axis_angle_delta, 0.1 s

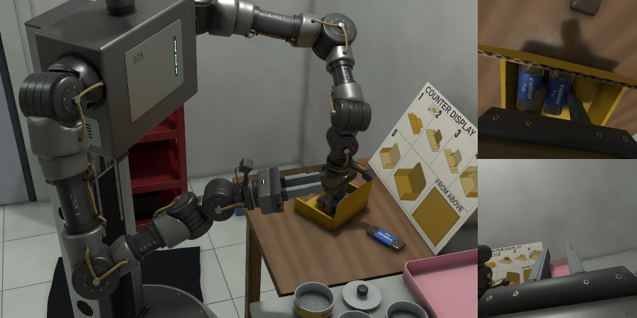R 543 -26 319, 86 47 22, 46 -88 10, 30. L 493 287 19, 0 0 -100, -30 -96 0, 39. Camera 910 -1063 1142, -38 72 -57, 88 47 1

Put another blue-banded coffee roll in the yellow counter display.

right position: 0.0 0.0 0.0
left position: -0.4 -1.3 0.0; gripper: 2.9
